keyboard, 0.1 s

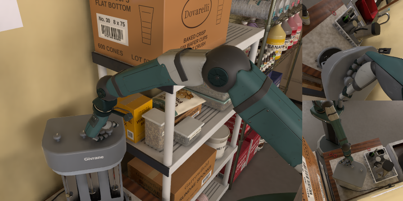R -167 587 729, 17 80 57, -78 47 -41, 38, tips 12 -8 124, 22 45 119, 4 46 115. Camera 1807, 0 52 85, 100 0 0

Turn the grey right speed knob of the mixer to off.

> z4
